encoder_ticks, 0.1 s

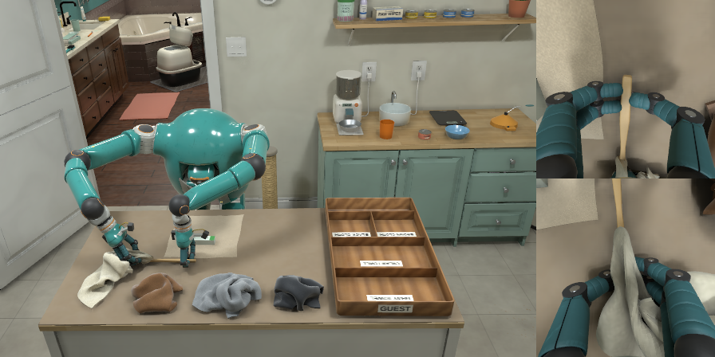R joints 115 63 -85 75 124 -65 30, 628 -134 822, 1 50 -87, 100 -1 0, 2, tips 0 -8 142, 12 11 145, -12 11 146. L joints 125 37 -91 64 -77 82 54, 621 44 805, 0 0 -100, 100 3 0, 6, tips 0 12 129, 12 -10 130, -12 -11 130. Torso joints 336. Base. Camera 1940 464 1878, -87 -9 -48, -8 100 -3
3353,2764,1083,2899,3460,1311,2388,2,0,-8,142,12,11,145,-12,11,146,3468,2472,1018,2777,1173,2977,2662,6,0,12,129,12,-10,130,-12,-11,130,336,0,0,2048

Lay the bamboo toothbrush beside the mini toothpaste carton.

3353,2767,1083,2900,3460,1310,2388,0,0,9,133,12,-3,139,-12,-4,139,3466,2483,1018,2787,1173,2975,2662,0,0,-1,121,12,-1,125,-12,1,122,336,0,0,2048
